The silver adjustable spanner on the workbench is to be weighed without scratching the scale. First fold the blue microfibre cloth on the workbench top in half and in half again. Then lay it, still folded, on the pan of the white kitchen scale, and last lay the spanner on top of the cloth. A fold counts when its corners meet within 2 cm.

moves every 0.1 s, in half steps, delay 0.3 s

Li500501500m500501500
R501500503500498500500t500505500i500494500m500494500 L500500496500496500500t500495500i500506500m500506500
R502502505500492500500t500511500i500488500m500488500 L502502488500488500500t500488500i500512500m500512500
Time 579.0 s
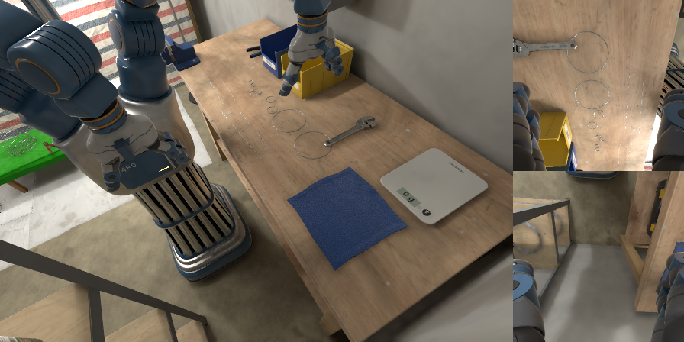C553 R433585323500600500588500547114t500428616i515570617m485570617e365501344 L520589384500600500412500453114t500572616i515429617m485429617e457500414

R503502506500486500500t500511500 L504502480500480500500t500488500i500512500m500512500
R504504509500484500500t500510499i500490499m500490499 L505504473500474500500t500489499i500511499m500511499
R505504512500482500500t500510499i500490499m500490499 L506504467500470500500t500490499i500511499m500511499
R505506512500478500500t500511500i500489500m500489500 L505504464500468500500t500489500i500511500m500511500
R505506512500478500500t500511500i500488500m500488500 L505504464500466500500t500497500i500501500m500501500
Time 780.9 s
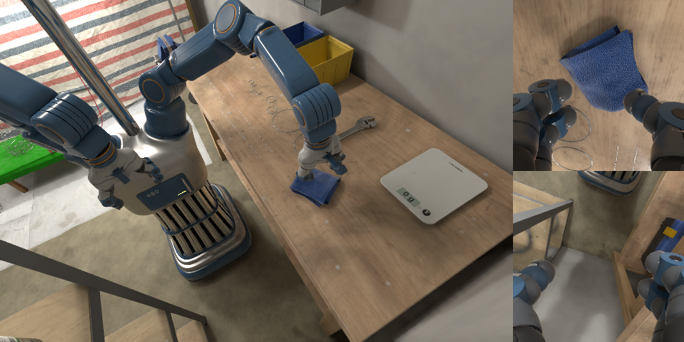C553 R409613330500600500570500571079t500449616i515551617m485550618e343528356 L523632345514598511418518445044t500535616i515468618m485467617e479566407

L502506474515478481500
L500510479517482480500
L499516481520486479500
L496520486521492477500
L494524490524496476500
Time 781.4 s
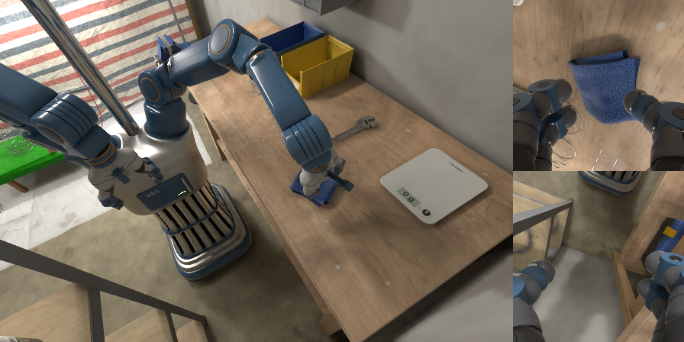C553 R409613330500600500570500571079t500449616i515551617m485550618e343528356 L523634338526592529436539433044t500535616i515468618m485467617e476571392

L495522493522498480500
L496520495518500482500
L497514496516500486500
L496510498512500490500
L496506498
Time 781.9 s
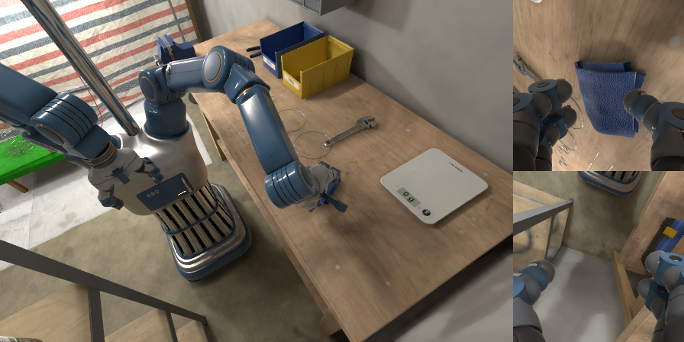C553 R409613330500600500570500571079t500449616i515551617m485550618e343528356 L523639335541578547449563441044t500535616i515468618m485467617e472578379

hold
hold
hold
L501494503496496500500t500499500m500501500
L502490505488490501500
L502488510481484501500
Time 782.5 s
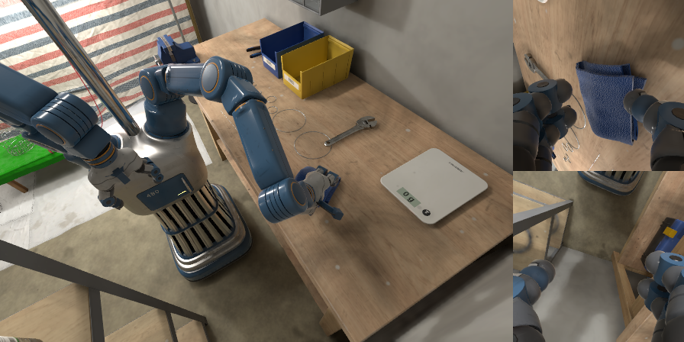C553 R409613330500600500570500571079t500449616i515551617m485550618e343528356 L522641335545573551452568444044t500535616i515468618m485467617e470580377

L499486511478480504500
L500482509475476505500
L502482510473476504500
L502484513474474502500
L501486512476474503500
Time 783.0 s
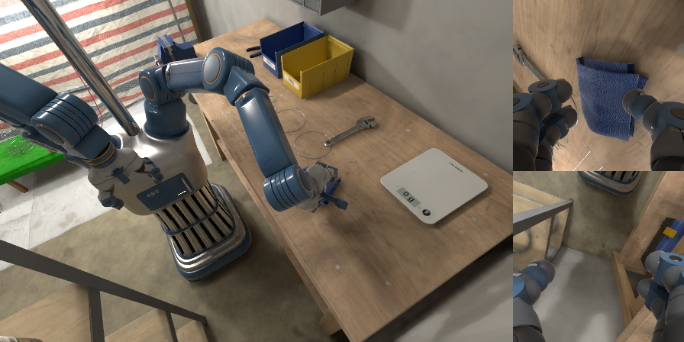C553 R409613330500600500570500571079t500449616i515551617m485550618e343528356 L522638337537581545459558429043t500534616i515468618m485468617e473576382

L501490512478472502500
L501492512479470500500
L500496513481470501500
L500500513483468502500
L500504513485468503500
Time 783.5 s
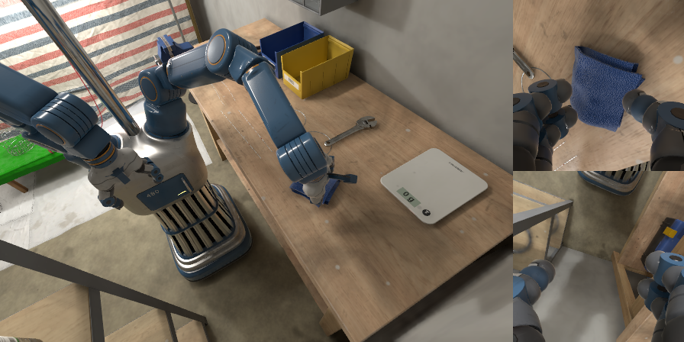C553 R409613330500600500570500571079t500449616i515551617m485550618e343528356 L523635340525591533479539410043t500534616i515468618m485468617e475571391

L501504512486468501500
L501504512488466501500
L500506513488466501500
L500506513487466502500
L500506513487466502500
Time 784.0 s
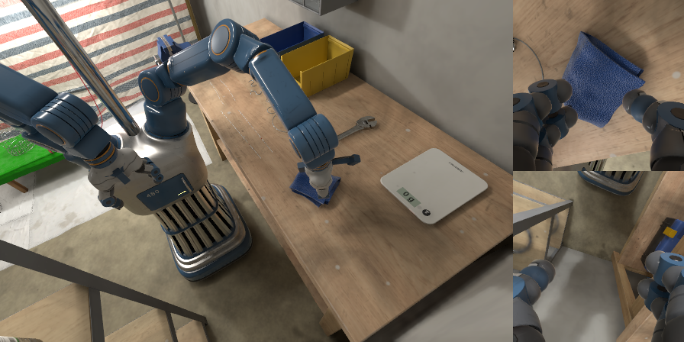C553 R409613330500600500570500571079t500449616i515551617m485550618e343528356 L523635343515596525508524403043t500534616i515468618m485468617e477570396

L500506513488466501500
L498506512488466501500
L498506512487468502500
L500506513487468502500
L500506513487466502500
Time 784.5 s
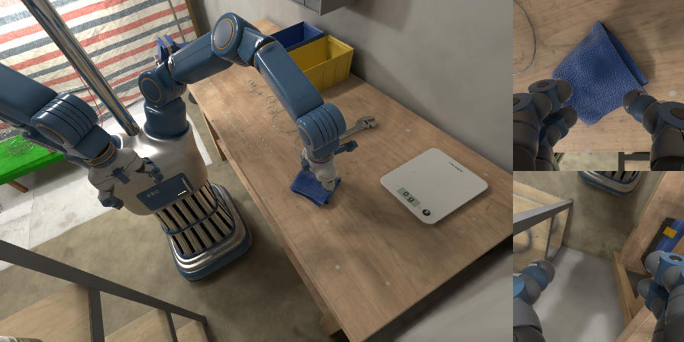C553 R409613330500600500570500571079t500449616i515551617m485550618e343528356 L523637347507598518539514409043t500534616i515468618m485468617e479568402

L500506513488466501500
L498508512488468501500
L500508513487468502500
L499516511490472502500
L501522507493478501500
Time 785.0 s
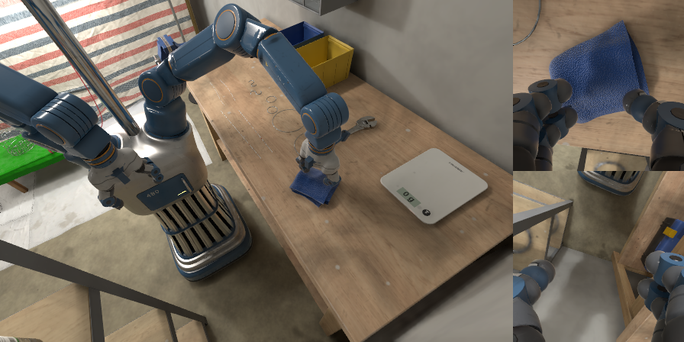C553 R409613330500600500570500571079t500449616i515551617m485550618e343528356 L523639350502600507565505424043t500534616i515468618m485468617e479566409

L500524504496488500500
L499524502497496501500
L499524502
L499522502
L500520500
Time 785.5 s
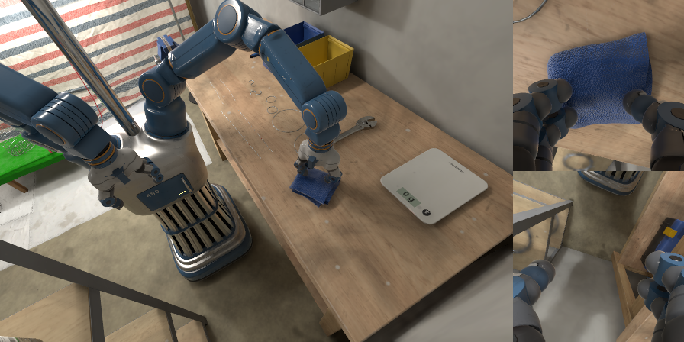C553 R409613330500600500570500571079t500449616i515551617m485550618e343528356 L523645352500600500579500438043t500534616i515468618m485468617e480566412

L500518500
L500512500
Lt500500499m500499500
Li500501500
Lm499499500
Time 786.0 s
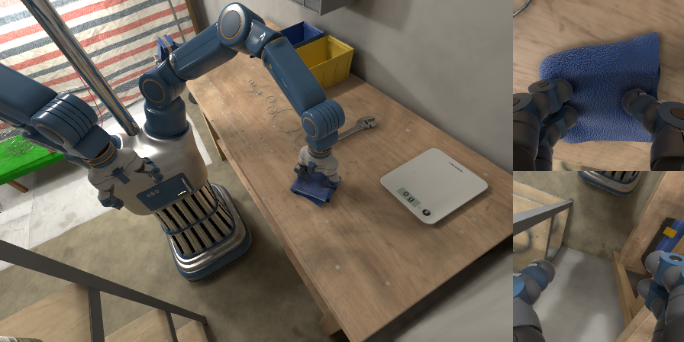C553 R409613330500600500570500571079t500449616i515551617m485550618e343528356 L523650352499600500579500439043t500533616i515468618m485469617e481568411

hold
L500506500
L500508500
Lt500501501
L500506500
Lm499498501
hold
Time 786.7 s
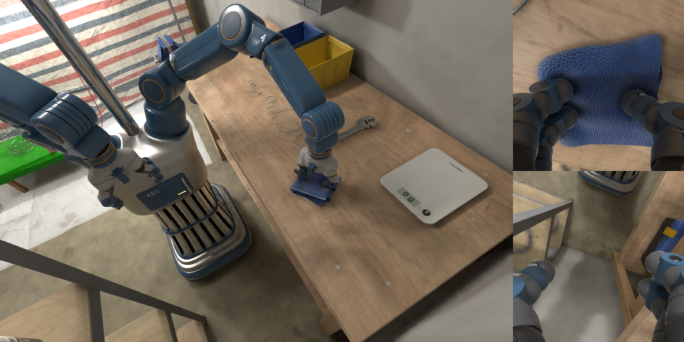C553 R409613330500600500570500571079t500449616i515551617m485550618e343528356 L523651352500600500579500438042t500533616i515468617m485469617e481569411

hold
L500486500
L500466500t500502501
L501454498500506500500
L501454494500514500500t500501500m500499500
L503468490500524500500t500499500m500501500
L507482486500532500500
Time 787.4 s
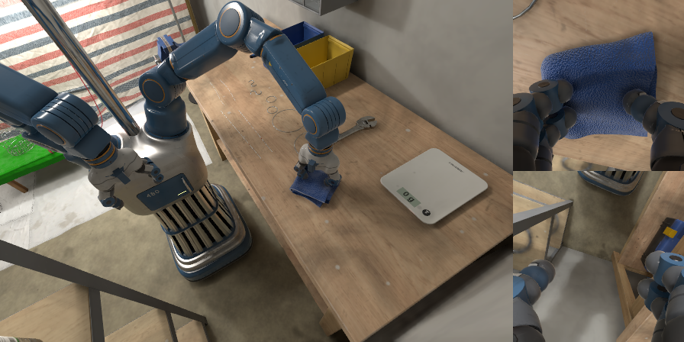C553 R409613330500600500570500571079t500449616i515551617m485550618e343528356 L523645352500600500578500437044t500534616i515468617m484467618e480566412

L508494484500536500500
L507498486500536500500
L507500486498536499500
L507498486498536499500
L507500486501536498500
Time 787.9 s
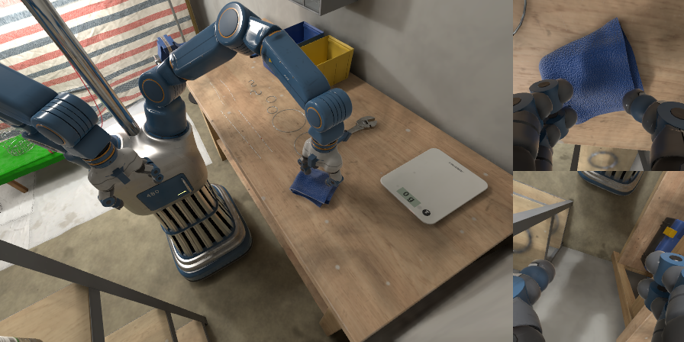C553 R409613330500600500570500571079t500449616i515551617m485550618e343528356 L524640348499600500556501417043t500533616i515468617m484468618e481568409

L508500484501534498500
L506500485500534500500
L507500486500536500500
L509502487500536500500
L508502489500536500500
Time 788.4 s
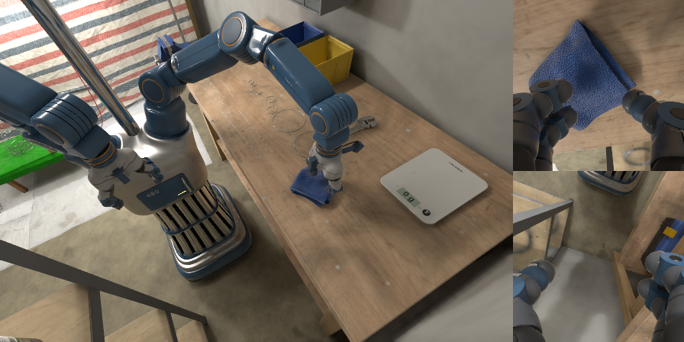C553 R409613330500600500570500571079t500449616i515551617m485550618e343528356 L526640344500600500526500403042t500533616i515468617m484468618e482572406

L508504489498536499500
L510504489498536499500
L510504489500536500500
L510506489500534500500
L512508490500534500500
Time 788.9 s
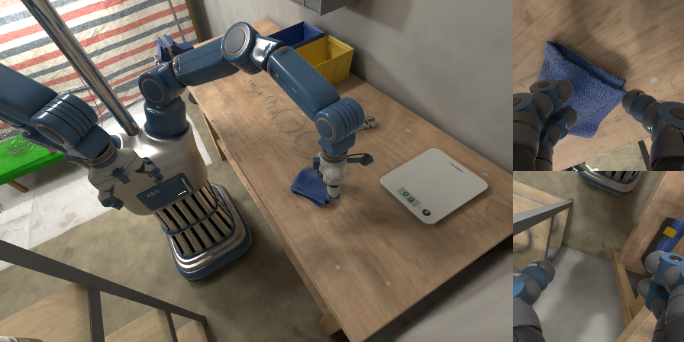C553 R409613330500600500570500571079t500449616i515551617m485550618e343528356 L529641341500600500491500400042t500533616i515468617m484468618e483577402

L513510493500536500500
L511508492500536500500
L511508492500536500500
L511508492500534500500
L511506492498530499500
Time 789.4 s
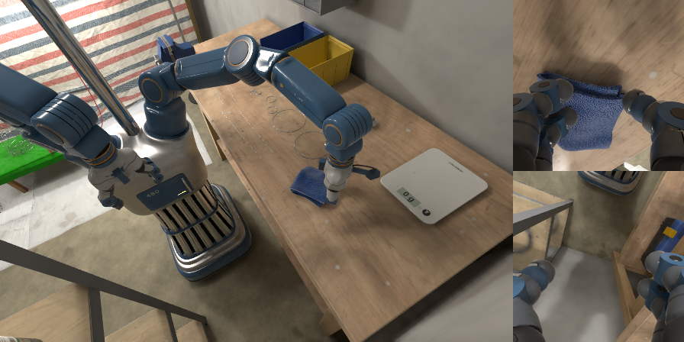C553 R409613330500600500570500571079t500449616i515551617m485550618e343528356 L532643338500600500459500409042t500533616i515468617m484468618e483583398

L507504495499522497500
L504502497501514498500
L501502498500508500500
hold
hold
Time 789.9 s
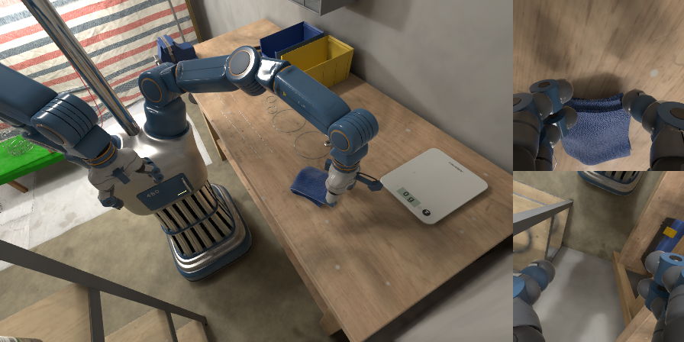C553 R409613330500600500570500571079t500449616i515551617m485550618e343528356 L535645336500600500438500422042t500533616i515468617m484468618e483587394

hold
L492490503500504500500t500496500i500503500m500504500
L486486504501510498500t500497499i500502499m500503499
L486490504502516496500t500492497i500506498m500506498
L489498503504524497500t500498499i500501499m500502499
L490502502504530497500t500495498i500504499m500504499
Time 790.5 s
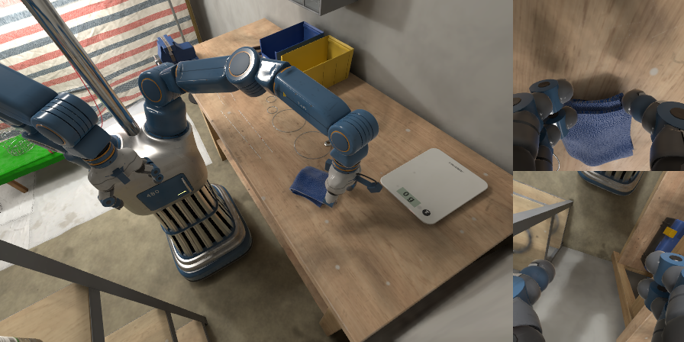C553 R409613330500600500570500571079t500449616i515551617m485550618e343528356 L534644336500600500435500424040t500532616i515469617m484469618e483585396

L490502502504530497500t500502501i500500501m500500501
L490500502502528496500t500499500m500501500
L491502500502524496500t500502501m500499501
L493502501502518496500
L496500500501514498500
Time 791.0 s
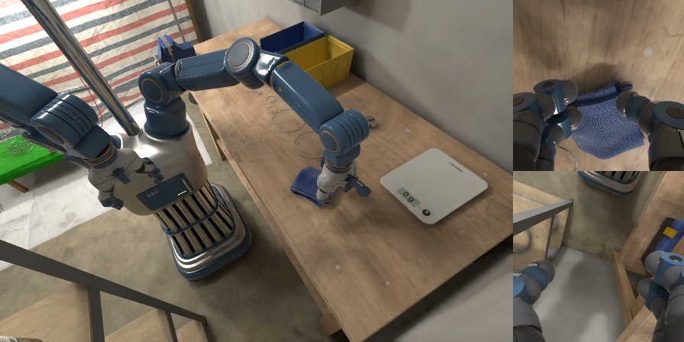C553 R409613330500600500570500571079t500449616i515551617m485550618e343528356 L531644337503600502419504442032t500528615i515473617m484473617e483582398

hold
L499500502
hold
hold
L500508500
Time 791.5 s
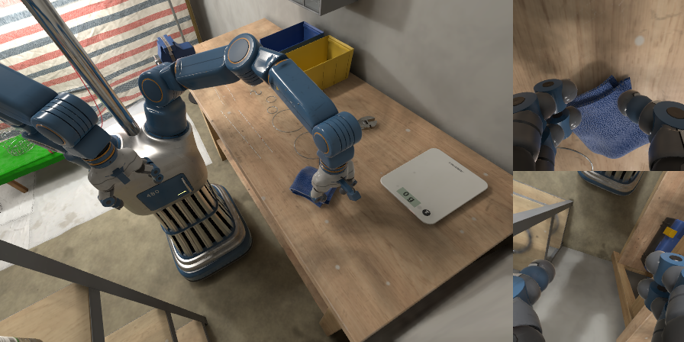C553 R409613330500600500570500571079t500449616i515551617m485550618e343528356 L529644337506600503412506453034t500529615i515472617m484472617e483581399

L498520499503502499500
L498524499
L498524499500502500500
L499522502500502500500
L499518502
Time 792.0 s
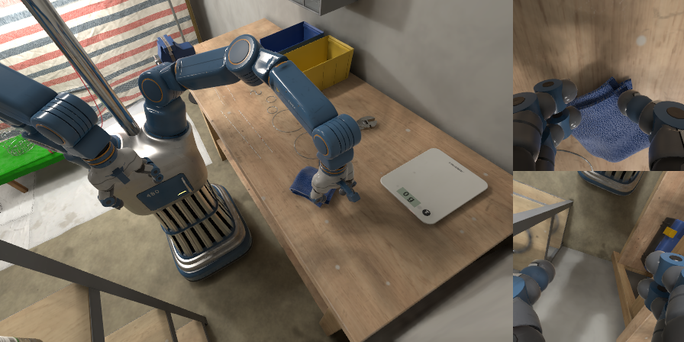C553 R409613330500600500570500571079t500449616i515551617m485550618e343528356 L529647337506600504411507454034t500529615i515472617m484472617e484583399

L500510500
Lm501500500
hold
Lt500501501
L500502500
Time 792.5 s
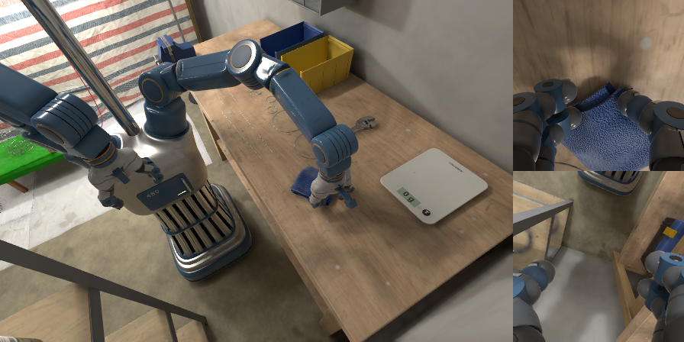C553 R409613330500600500570500571079t500449616i515551617m485550618e343528356 L529652337506600504411507455034t500529615i515472617m485472617e484585399

L500504500
L500506500
L500506500
L499506502
hold
Lm499499500
L500504500
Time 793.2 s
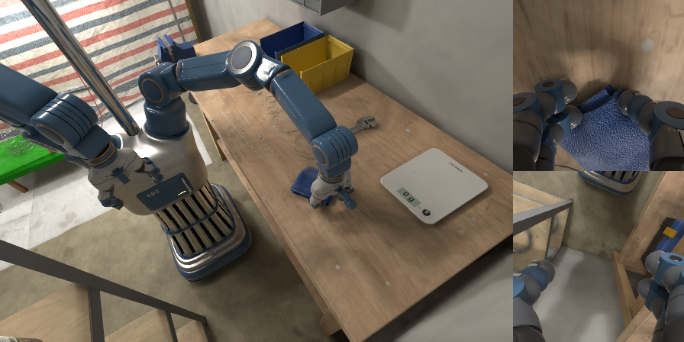C553 R409613330500600500570500571079t500449616i515551617m485550618e343528356 L529653337506600504411507455035t500530616i515472617m485472617e484585399

hold
Lt500500499
hold
hold
Lt500501500
L499504502
hold
L499506502t500501501
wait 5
Lt500499501i500502500m500502500
